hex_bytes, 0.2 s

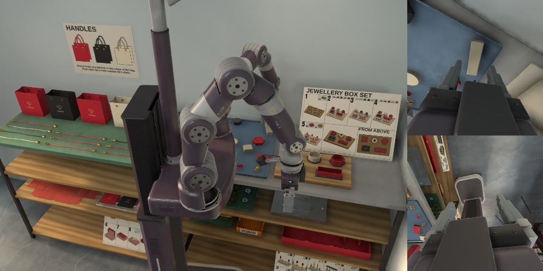R 220 871 893, 0 100 0, -15 0 -99, 94. L 277 1061 1637, -1 100 0, 100 1 -3, 60. Base. Camera 1122, -3 57 82, 100 6 0

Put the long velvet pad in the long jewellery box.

8008008008008008000008247F987D7FB8017E05C6800800800
